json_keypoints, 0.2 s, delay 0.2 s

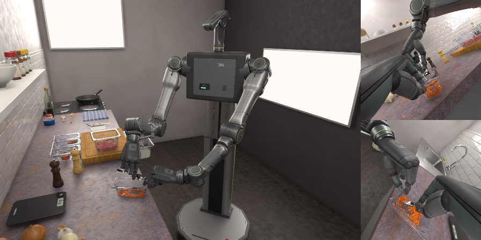R 724 -212 98, 10 -11 -99, 85 53 3, 0, tips 18 48 148, 20 62 150, 8 52 82, -12 49 73, -26 47 66. L 719 -143 63, 17 -69 -71, -24 67 -71, 0, tips 18 -45 148, 19 -66 149, 7 -53 74, -12 -51 67, -26 -50 60. Camera 1582 399 722, -87 -37 -32, -39 92 0
{"right": {"points": [713.0, -199.6, 216.6, 715.9, -217.6, 97.5, 732.9, -207.0, 98.1], "thumb": [17.8, 48.1, 147.9], "index": [19.6, 62.0, 149.6], "middle": [7.6, 52.0, 82.0], "ring": [-11.6, 48.6, 72.6], "little": [-25.7, 47.4, 65.6]}, "left": {"points": [698.2, -60.5, 147.8, 716.2, -136.3, 56.0, 721.0, -149.6, 70.1], "thumb": [18.4, -45.4, 147.6], "index": [19.3, -65.5, 149.3], "middle": [7.4, -53.4, 74.4], "ring": [-11.8, -51.1, 66.6], "little": [-26.0, -49.5, 60.5]}}

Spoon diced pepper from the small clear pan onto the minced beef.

{"right": {"points": [711.6, -197.2, 227.1, 715.0, -218.4, 108.6, 732.1, -208.1, 109.0], "thumb": [18.0, 52.0, 146.7], "index": [20.7, 58.3, 148.2], "ring": [-11.7, 48.7, 72.5], "little": [-25.2, 47.4, 65.9]}, "left": {"points": [698.2, -60.3, 147.7, 716.2, -136.3, 55.9, 721.1, -149.6, 70.1], "thumb": [19.9, -54.3, 144.8], "index": [21.5, -54.1, 145.1], "middle": [7.3, -52.9, 75.1], "ring": [-12.1, -50.6, 66.8], "little": [-25.2, -48.7, 60.9]}}
